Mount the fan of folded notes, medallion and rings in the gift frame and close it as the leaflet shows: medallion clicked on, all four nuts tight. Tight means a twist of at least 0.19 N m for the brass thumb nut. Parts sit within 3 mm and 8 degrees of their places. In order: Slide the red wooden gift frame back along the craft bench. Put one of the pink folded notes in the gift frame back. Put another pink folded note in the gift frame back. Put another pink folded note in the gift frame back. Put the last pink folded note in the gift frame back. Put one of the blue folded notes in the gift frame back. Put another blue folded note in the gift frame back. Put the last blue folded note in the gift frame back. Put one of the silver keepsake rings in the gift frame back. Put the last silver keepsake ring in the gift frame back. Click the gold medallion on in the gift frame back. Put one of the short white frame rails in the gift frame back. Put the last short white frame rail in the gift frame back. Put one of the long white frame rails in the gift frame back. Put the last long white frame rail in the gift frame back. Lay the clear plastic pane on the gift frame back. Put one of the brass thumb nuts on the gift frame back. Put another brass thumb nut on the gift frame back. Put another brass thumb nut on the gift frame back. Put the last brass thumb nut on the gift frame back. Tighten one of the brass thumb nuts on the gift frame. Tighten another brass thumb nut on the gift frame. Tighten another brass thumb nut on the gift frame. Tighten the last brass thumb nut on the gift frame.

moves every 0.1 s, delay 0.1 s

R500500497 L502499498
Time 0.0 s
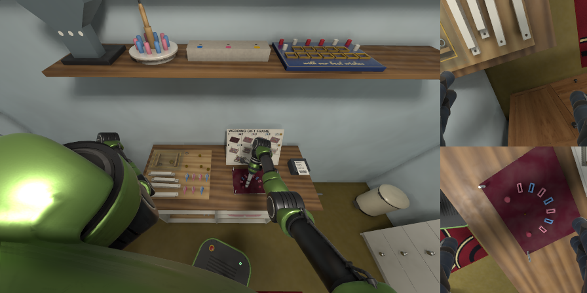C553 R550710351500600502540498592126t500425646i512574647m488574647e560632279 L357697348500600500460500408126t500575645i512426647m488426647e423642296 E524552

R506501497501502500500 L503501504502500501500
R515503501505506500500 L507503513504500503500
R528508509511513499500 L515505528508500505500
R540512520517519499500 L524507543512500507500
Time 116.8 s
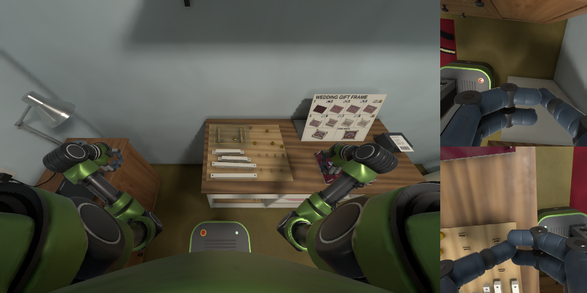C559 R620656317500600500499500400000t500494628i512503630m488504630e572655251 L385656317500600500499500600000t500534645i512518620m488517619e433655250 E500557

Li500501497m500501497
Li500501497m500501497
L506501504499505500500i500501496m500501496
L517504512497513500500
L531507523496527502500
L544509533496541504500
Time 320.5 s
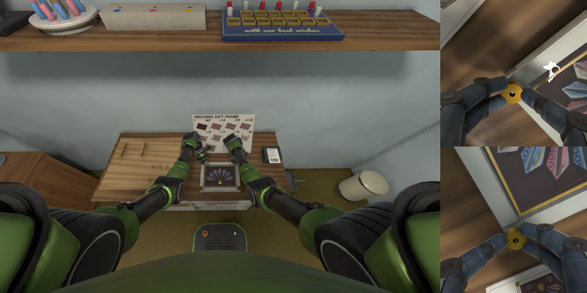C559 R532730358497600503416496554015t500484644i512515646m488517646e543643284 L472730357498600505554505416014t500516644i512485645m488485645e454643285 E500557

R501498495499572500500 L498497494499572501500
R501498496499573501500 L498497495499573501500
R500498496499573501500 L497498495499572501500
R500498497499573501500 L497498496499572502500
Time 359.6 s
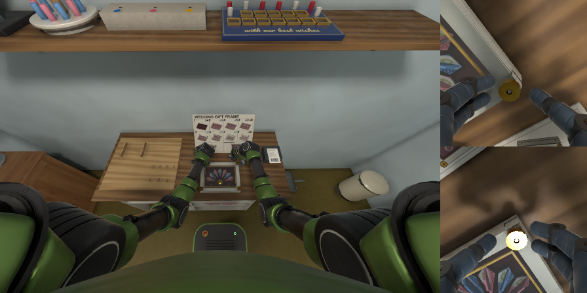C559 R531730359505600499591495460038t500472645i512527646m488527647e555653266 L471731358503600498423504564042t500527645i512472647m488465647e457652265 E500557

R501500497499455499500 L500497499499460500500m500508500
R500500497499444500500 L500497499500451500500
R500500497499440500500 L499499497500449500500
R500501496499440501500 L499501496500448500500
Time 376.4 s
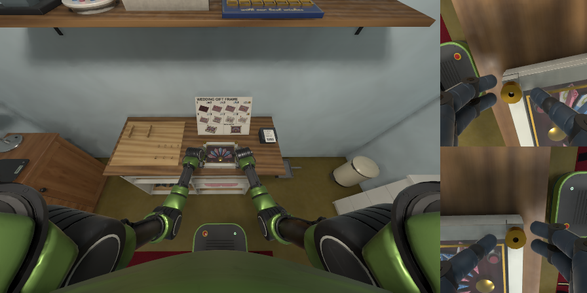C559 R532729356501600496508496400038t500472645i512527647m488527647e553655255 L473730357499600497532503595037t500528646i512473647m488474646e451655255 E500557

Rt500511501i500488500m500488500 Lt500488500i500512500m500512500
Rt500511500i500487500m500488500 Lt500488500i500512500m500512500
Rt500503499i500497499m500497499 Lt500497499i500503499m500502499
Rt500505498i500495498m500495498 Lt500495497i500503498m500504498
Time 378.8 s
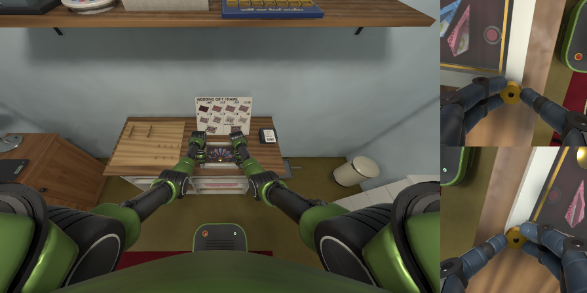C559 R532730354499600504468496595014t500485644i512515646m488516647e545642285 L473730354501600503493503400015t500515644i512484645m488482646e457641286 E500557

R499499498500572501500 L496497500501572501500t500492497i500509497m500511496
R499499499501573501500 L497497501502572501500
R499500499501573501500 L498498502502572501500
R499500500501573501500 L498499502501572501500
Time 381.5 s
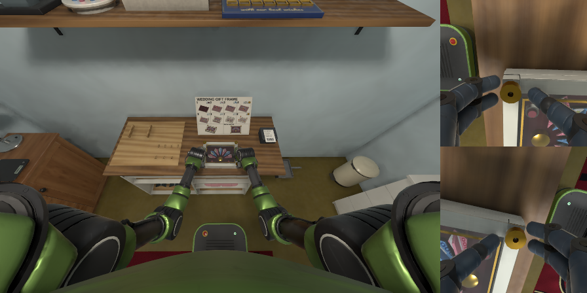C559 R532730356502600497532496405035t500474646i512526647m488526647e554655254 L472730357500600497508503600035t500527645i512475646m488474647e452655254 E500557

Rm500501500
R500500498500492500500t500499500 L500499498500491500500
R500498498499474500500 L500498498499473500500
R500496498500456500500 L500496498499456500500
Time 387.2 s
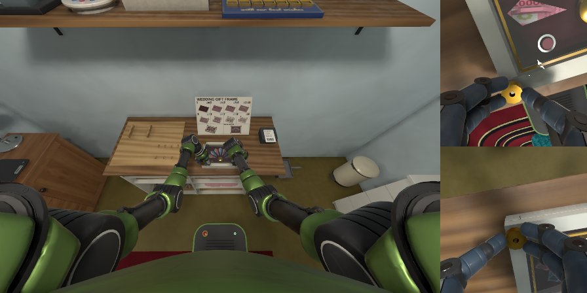C559 R533730355495600502404495528015t500484644i512516646m488517646e544647276 L473730355497600504578505438014t500517645i512486646m488485646e452647278 E500557

R500498496499572500500 L498499493498572501500
R500498496499572500500 L497499494498572501500
R500498496499572500500 L497498494499572501500
R500498497499572501500 L497498496499572501500
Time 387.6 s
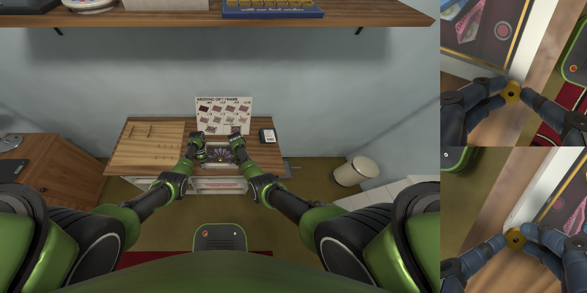C559 R533730355499600505458495591015t500484644i512516646m488517646e545642285 L473731354500600504503504400013t500514644i512483646m488484646e457641286 E500557

R499499497500572501500 L497497497500572501500t500492497i500510497m500510497
R499498498500572501500 L498497499501572501500
R500499498500573501500 L498498500501572500500
R500499499500573502500 L499498500501572501500t500494497i500511496m500512495
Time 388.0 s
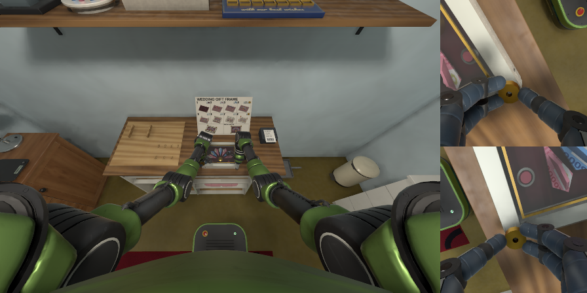C559 R532730354503600504541495591015t500483644i512515646m488516646e550644283 L472730354504600503426505432013t500514644i512484646m488484646e461643282 E500557

R500500499501573502500 L499499499501572501500
R499500500501572502500 L499500499501572502500
R500500500501572501500 L500500499501572501500t500491497i500508498m500509497
R500500500501572501500m500493498 L500500499501572501500
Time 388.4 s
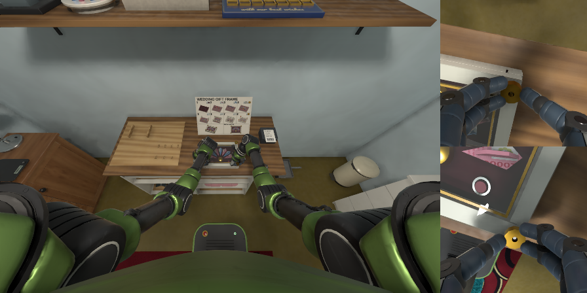C559 R532730355506600501596494528014t500483644i512515646m488514646e554650272 L472730355505600499401505512014t500516644i512485646m488485646e460649271 E500557

R500500500501573501500 L500500498501572501500
R501500500502573501500 L500500498501572501500
R501500500502572501500 L501500498502572500500
R502500500502568500500 L501500498502568500500
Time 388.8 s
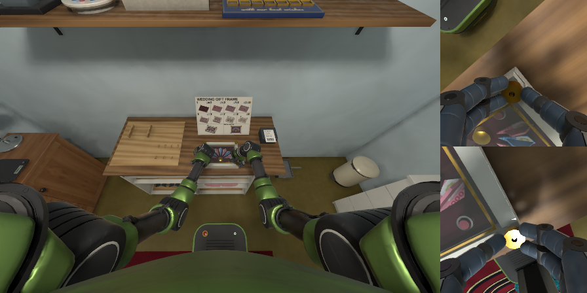C559 R532730355505600496583494445014t500483644i512514646m488514646e555654260 L473730356503600495445506583014t500516645i512486646m488485646e455654259 E500557

R502500500502563500500 L500500498502563500500
R501500500503550500500 L500500498502550500500
R501500500503531500500 L500500499502531499500
hold
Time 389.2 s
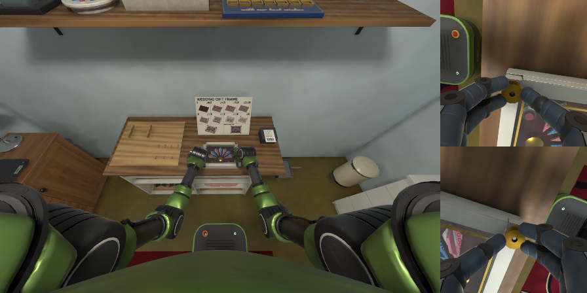C559 R532730356502600495535495406014t500483644i512514646m488514646e554655255 L473730356499600495504505600014t500516645i512486646m488485646e452655255 E500557

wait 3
Rt500506498i500497499m500496498 Lt500494498i500503499m500504499
Rt500501500i500499500m500499500 Lt500499500i500501500m500501500
Rt500498500i500501500m500501500 L499500498t500501500i500499500m500499500
Rt500497500i500503500m500502500 Lt500503500i500498500m500498500
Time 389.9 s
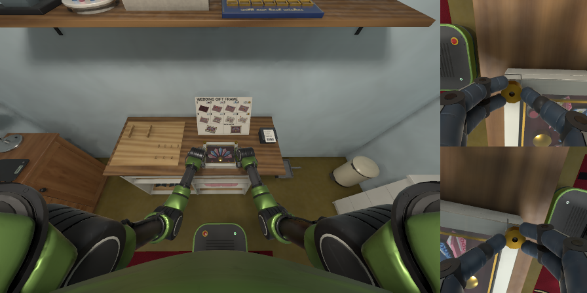C559 R532730356502600495531495405016t500482644i512515646m488516646e554655255 L473730356500600496508504600015t500517645i512485646m488485647e452655255 E500557

Rt500496500i500504500m500504500 Lt500504500i500496500m500497500
Rt500493500i500509500m500509500 Lt500507500i500491500m500493500
Rt500493501i500509501m500511500 Lt500509500i500490500m500489500
Ri500507500m500508500 Lt500506500m500491500
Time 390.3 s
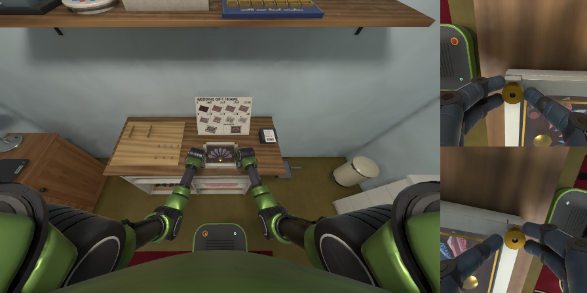C559 R533730356502600496531495405028t500476645i512521646m488522646e554655255 L472730356500600496508504600027t500523645i512479646m488479647e452655254 E500557

Rt500497501m500504500 Lm500495500
Ri500502500 Lm500499500
R499499498500491500500 L500500498500491500500i500499500
R499498497500473500500m500499500 L500498498500473500500
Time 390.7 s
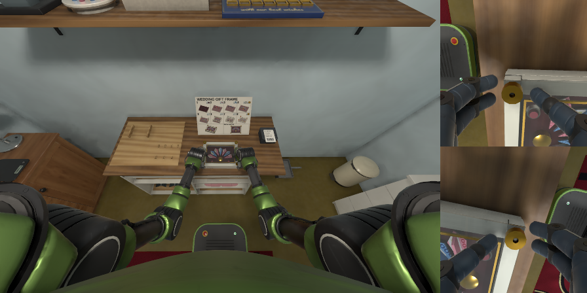C559 R532730356502600496532495405037t500473646i512526646m488528646e554655255 L472730356500600496507504600037t500528645i512474646m488473647e452655254 E500557

R499496498500456500500 L500496498500456500500
R499495498500443500500 L500494498500443501500
R499494499500435501500 L499493499500435501500
R499495498500430501500 L499495499500430501500
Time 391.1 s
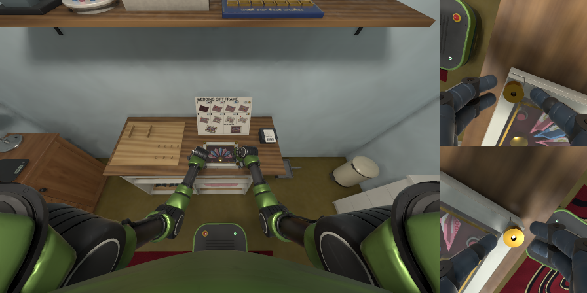C559 R532729356505600496575494434037t500473646i512527646m488527646e555654259 L472729356503600496456505590038t500528645i512473646m488473647e455654258 E500557

R499496499500428501500 L499497499500428501500
R499498497500428501500 L498499498500428501500
R499499497499428501500 L498499497500429501500
R500499496499429501500 L499499496499429501500
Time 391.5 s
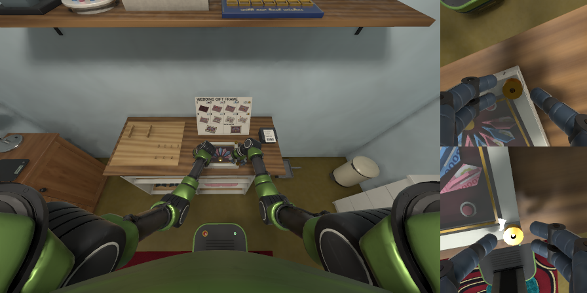C559 R532728356505600502599495514037t500473646i512527646m488527646e554651270 L472728356505600500403505525038t500528645i512473646m488473647e459650269 E500557

R500499495499429500500 L499498495499428501500
R501499495499428500500 L500498495498428501500
R501499495499428499500 L500498495499428500500
R501498496501428498500 L500498495500429498500
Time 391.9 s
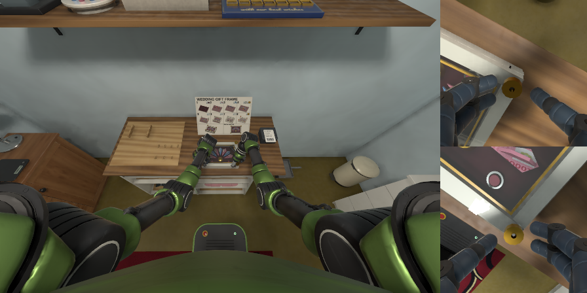C559 R532728355502600505554495584037t500473646i512527646m488527646e551645281 L472728355503600504418504443038t500528645i512473646m488473647e461644281 E500557

R502499495504429498500 L500499495502429497500
R502499496502429498500 L500499495500428498500
R502499496498428497500 L501499496498428499500
R501498499496428497500 L501499497497428499500
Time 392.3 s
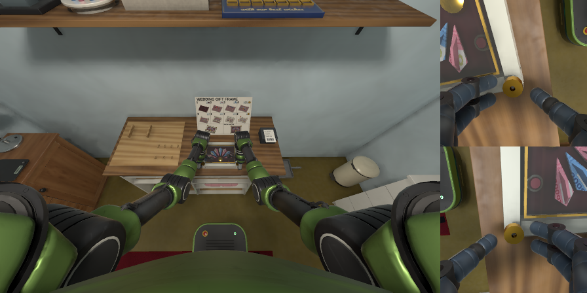C559 R533728354497600509482491598037t500473646i512527646m488527646e548645281 L472728354500600507479507403038t500528645i512473646m488473647e458643283 E500557

R501499500497428497500 L502499498498428498500
R502500500499428498500 L502499499499428498500
R502500499501428498500 L501500498500428498500
R501500499501428499500 L501500499501428499500
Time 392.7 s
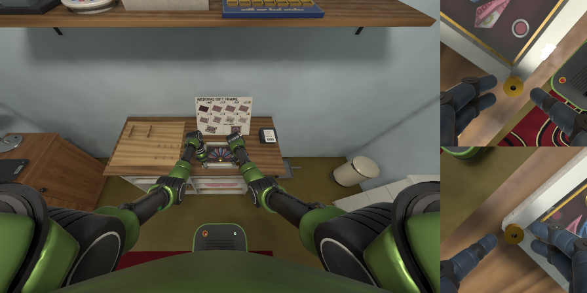C559 R533728355494600501409494541037t500473646i512527646m488527646e545647276 L473728355496600503569505427038t500528645i512473646m488473647e453647277 E500557

R501500499501428499500 L501500499501428499500
R500500500501428499500 L501500500501428499500
R500501500502428500500 L501501500501428499500
R500503501502428500500 L500503500501429499500
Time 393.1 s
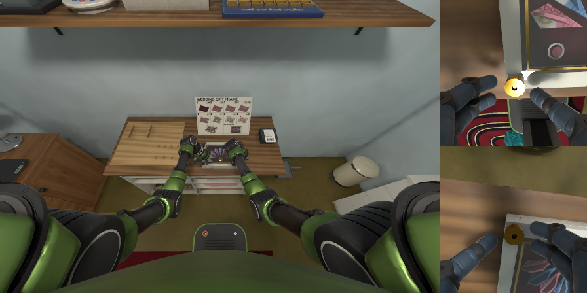C559 R533728356496600496410494457037t500473646i512527646m488527646e548652265 L473728355495600498600505505038t500528645i512473646m488473647e451652266 E500557

R500505500502429500500 L500505500502429500500
R500506500502433500500 L500506500502433500500
R499506500502438501500 L500506500503438500500
R500505501502450501500 L500504501503450500500
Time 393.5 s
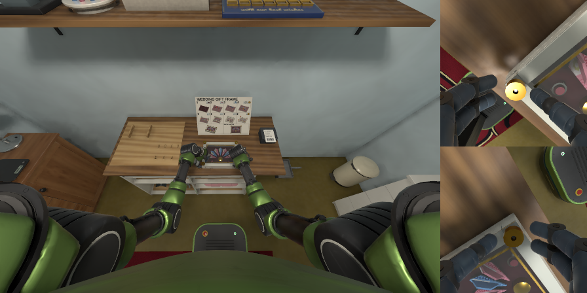C559 R533729356500600493472494404037t500473646i512527646m488527646e552655257 L473730355497600494563506578038t500528645i512473646m488473647e451655256 E500557

R499502501503470501500 L501502501503469500500
R500501500502487501500
hold
hold
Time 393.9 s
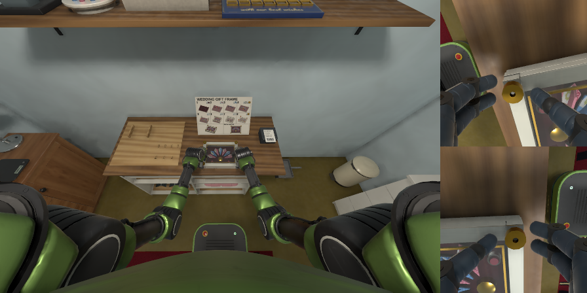C559 R533730356501600496507495400037t500473646i512527646m488527646e553655255 L473730356499600496531504595038t500528645i512473646m488473647e451655254 E500557

hold
Rt500508500i500493500m500493500 Lt500493500i500507500m500508500
Rt500512500i500488500m500488500 Lt500489500i500512500m500512500
Rt500512500i500488500m500488500 Lt500489500i500512500m500512500
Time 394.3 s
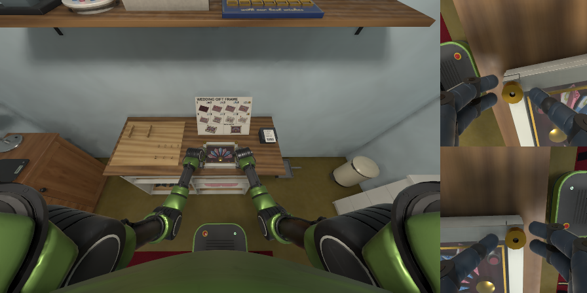C559 R533730356501600496507496400025t500479646i512521647m488521647e553655255 L473730356499600497531504595026t500522645i512479647m488479647e451655254 E500557

Rt500503499i500498499m500498499 Lt500498499i500502499m500502499
Rt500506497i500496498m500496498 Lt500495498i500503498m500504498
Rt500510496i500494498m500493497 Lt500490496i500506498m500508497
R500500498500508500500t500511496i500493498m500491498 L500500498500509500500t500488496i500508498m500510497
R500500498500526500500 L500500497499527500500
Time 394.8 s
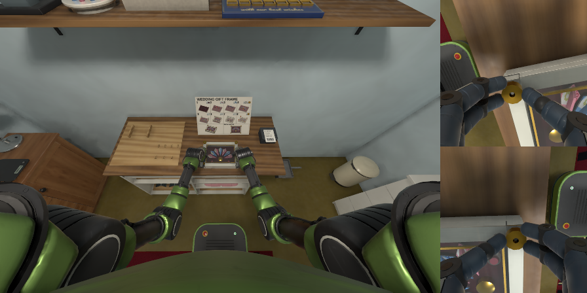C559 R533730356501600496507496400015t500484645i512516646m488517646e553655255 L473730356499600497531504595016t500517644i512485645m488483646e451655254 E500557

R500500497500544500500i500493498 L500500497499544501500t500491497i500505498m500508497
R501500497500557500500t500508497i500495498 L501500497500557500500t500490496i500505498m500508497
R501500497501565500500t500510496i500494498m500492497 L501500496500566500500t500489496i500506498m500509497
R501500497501570499500t500511496i500493498m500491497 L501500496500570499500
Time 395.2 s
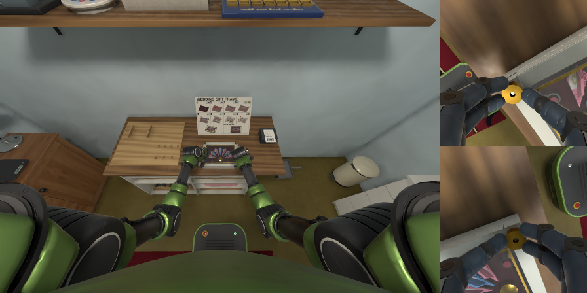C559 R533730356497600495456494410014t500484645i512515646m488516646e550654258 L473730356496600497575505566015t500517645i512486645m488484646e450654259 E500557

R501500497500572499500 L500500496500572499500m500508498
R500499497500572499500 L500500495499572499500
R500499497499572499500 L499500495499572499500
R500499497499572499500 L499499494498572499500
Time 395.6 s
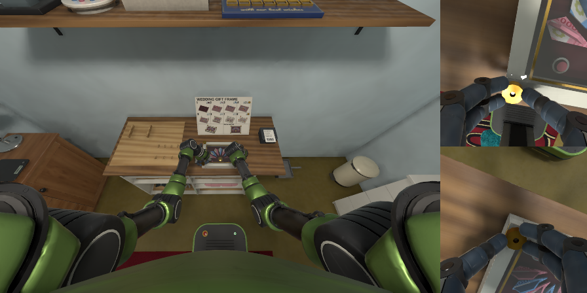C559 R533730356495600499404495474014t500484645i512515646m488516646e546650270 L473730356495600502599506487015t500517644i512486645m488484646e451650272 E500557

R500499497499571499500 L498499494498572500500
R500498496499571499500 L498499494498572500500
R500498496499572499500 L497499494498572500500
R500498496499572500500 L497499494498572500500
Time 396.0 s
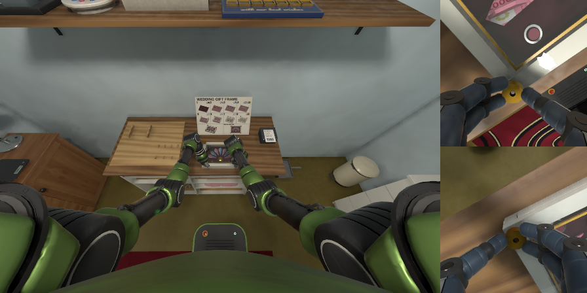C559 R533730355496600503417495556014t500484645i512515646m488516646e544644282 L473730355498600505554505416015t500517644i512486645m488484646e454644283 E500557

R499498496499572501500 L497498494499572501500
R499498497499572501500 L496498495500572501500
R499498498499572501500 L497498497500572501500i500510497m500509497
R499498498500572501500 L497498499500572501500t500493498i500511496m500511496
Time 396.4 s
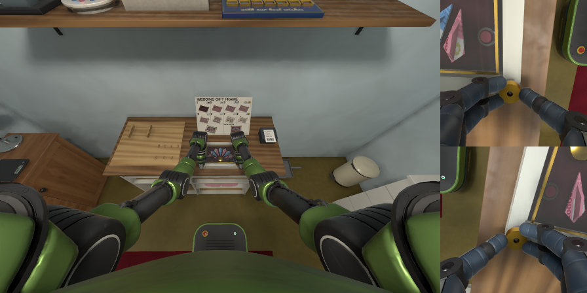C559 R532730354500600504489496599013t500485644i512515646m488516646e548642286 L472731354502600504472505404014t500514644i512483646m488483647e459642285 E500557

R499498499501572501500 L497498500501572501500
R499499499501573501500 L498498500501573501500
R500500500500573501500 L498499499501573502500
R500500500500573502500 L499500499501572502500
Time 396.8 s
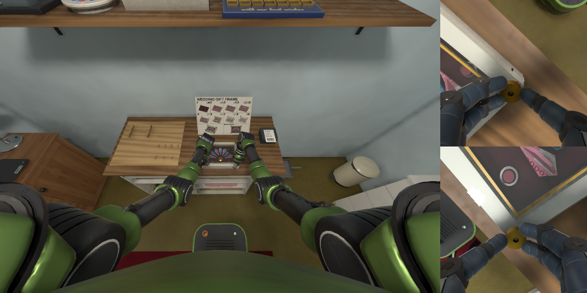C559 R532730355504600503568494573014t500485645i512515646m488516646e553647279 L472731355506600502409506459014t500515644i512484645m488483646e461646277 E500557

R500500500501572501500 L499500499501572501500
R501500500501572501500 L500500499501572501500
R501500499501572501500 L500500499501572501500
R501500499502572501500 L500500499501571501500
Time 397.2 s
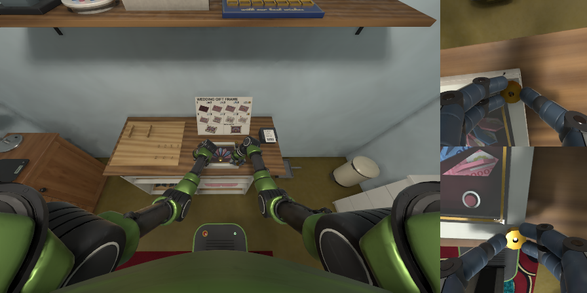C559 R532730356506600499600494496014t500484645i512514646m488515646e555652266 L472731355505600497410506543014t500516645i512485645m488484646e458652265 E500557

R501501499502572500500 L500500498501571500500
R501500499502568500500 L501500498501567500500i500508497m500508497
R501500499502563500500 L500500498502562499500
R501500499502550501500 L500500498502550499500
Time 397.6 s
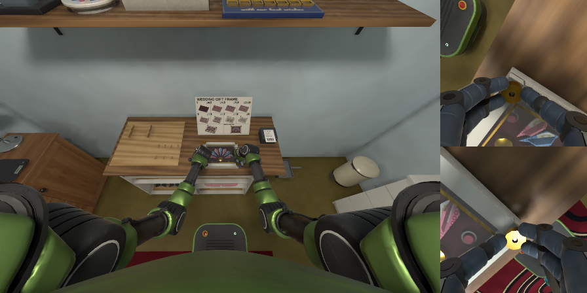C559 R532730356503600495563494423014t500484645i512514646m488515646e554655257 L473731356501600494472506596014t500516645i512486645m488485646e453655256 E500557

R500500499502530500500 L500500498502531499500
R500500499502513500500
Rt500509497i500495498m500494498
R500500499501501500500t500507498i500496498m500496498
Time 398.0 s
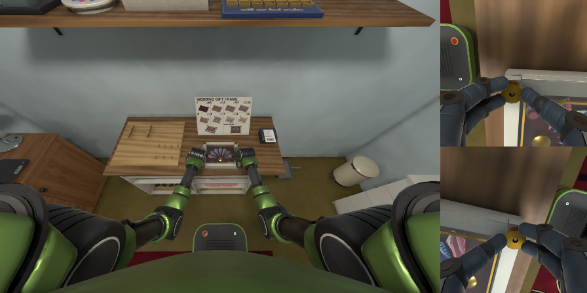C559 R532730356501600495533495406014t500484645i512514646m488515646e554655255 L473731356499600496507504600014t500516645i512486645m488484646e452655255 E500557

Rm500495498
hold
Rt500504499i500497499m500497499 Lt500495498i500504499m500504499
Rt500501500i500499500m500499500 Lt500499500i500501500m500501500
Rt500499500i500501500m500501500 Lt500501500i500499500m500499500
Rt500497500i500503500m500503500 Lt500503500i500497500m500497500
Rt500496500i500504500m500504500 Lt500504500i500496500m500496500
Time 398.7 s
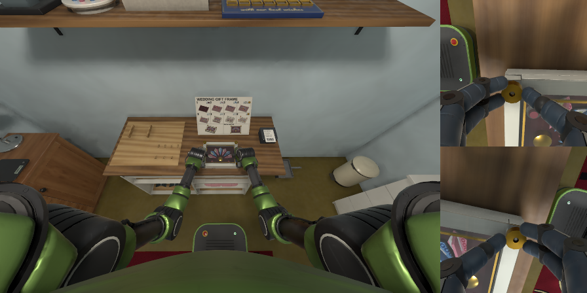C559 R532730356501600496532496405018t500482645i512516646m488518646e554655255 L472731356499600496508504600018t500519645i512484645m488482647e452655254 E500557

Rt500492500i500508500m500507500 Lt500507500i500492500m500493500
Rt500491500i500510500m500508500 Lt500508500i500491501m500492500
Ri500507500
Li500496501
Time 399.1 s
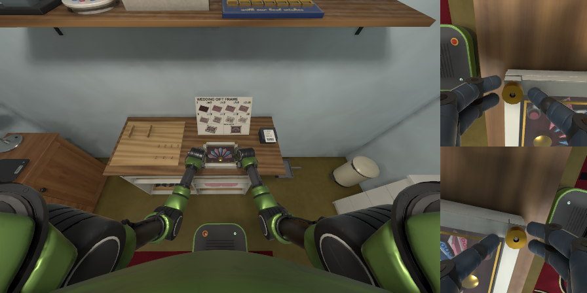C559 R532730356501600496532496405035t500473645i512526646m488526647e554655255 L472731356500600496508504600034t500527645i512476646m488475647e452655254 E500557

Li500498500
R500500498500491500500 L500500499500491500500i500498500
R500498497500473500500 L499498498500473500500
R499496497500456500500 L499496498500456500500
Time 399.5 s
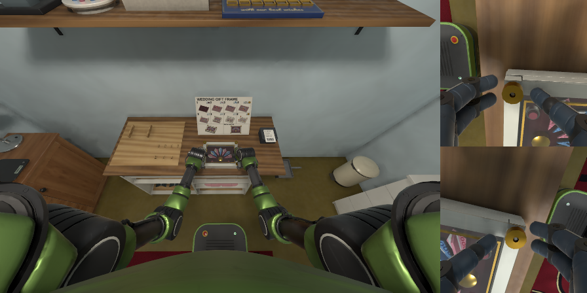C559 R532730356502600496542496409038t500472645i512527646m488527647e554655255 L472730356500600495496505600037t500528645i512473646m488473647e452655255 E500557

R499494498500443500500 L499494498500443500500
R499494498500435500500 L499493499500435501500
R499495498500430501500 L499495499500430501500
R499497498500429501500 L499497499500428501500
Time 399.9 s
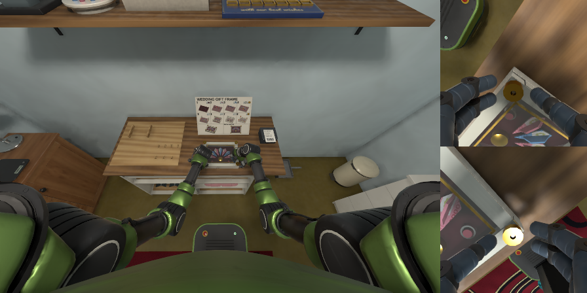C559 R532728356505600498592494461038t500472645i512527646m488527647e555654262 L472728356504600496430505572037t500528645i512473646m488473647e456654261 E500557

R499498498500428501500 L499499498500428501500
R499499497499428501500 L499499497500428501500
R499499496499428501500 L499499495499429501500
R500499495499428500500 L499498495499429501500
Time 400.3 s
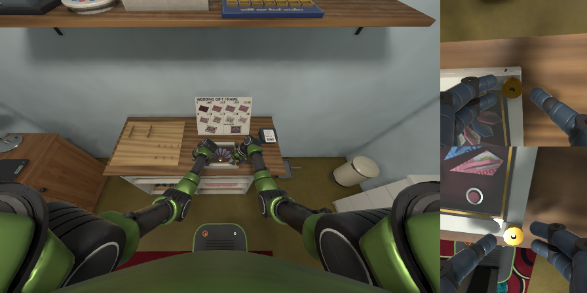C559 R532728355504600503589495545038t500472645i512527646m488527647e554649274 L472728355505600501400505493037t500528645i512473646m488473647e460649272 E500557

R501498495499429500500 L499498495499429500500
R501498495499429499500 L500498495499428500500
R501498495501429498500 L500499495500428499500
R502499495503428498500 L500499495500428498500
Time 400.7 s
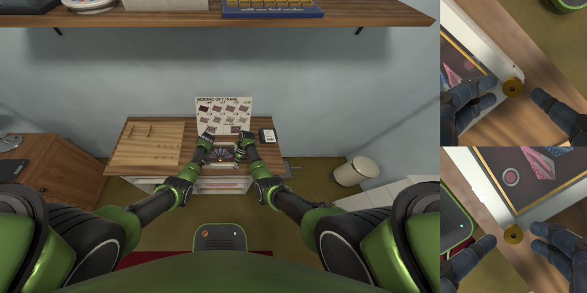C559 R532728355500600506525494597038t500472645i512527646m488527647e550644283 L472728355502600505440505420037t500528645i512473646m488473647e460643282 E500557

R502499496501428498500 L501499495500428498500
R502499497498428497500 L501498496498428498500
R502499498497428497500 L501499497498428498500
R502500499498428497500 L502500498498428498500
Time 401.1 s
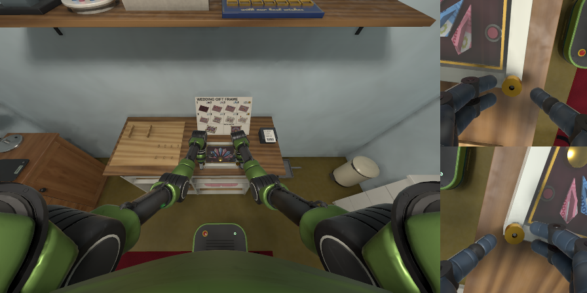C559 R533728355496600505442494581038t500472645i512527646m488527647e546644283 L472728355498600505522506403037t500528645i512473646m488473647e456643284 E500557

R502500499499428498500 L502500498499428498500
R501500499500428498500 L502500498500428499500
R501500500501428499500 L501500499501429499500
R501500500501428499500 L501500500501428499500
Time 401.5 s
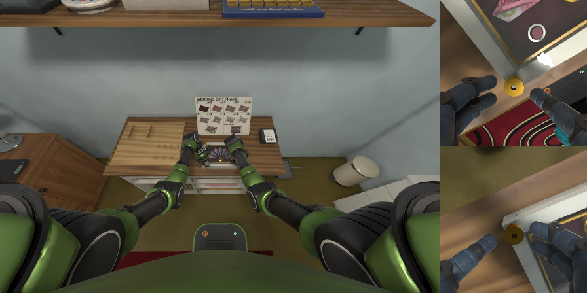C559 R533728355495600499401495509038t500472645i512527646m488527647e545648274 L473728355495600501588505453038t500528645i512473646m488473647e452648275 E500557

R501500500502428500500 L501500500501428499500
R500500500502428500500 L501500500501428499500
R500503500502429500500 L501503500502428499500
R500505500502429500500 L500505500502429500500
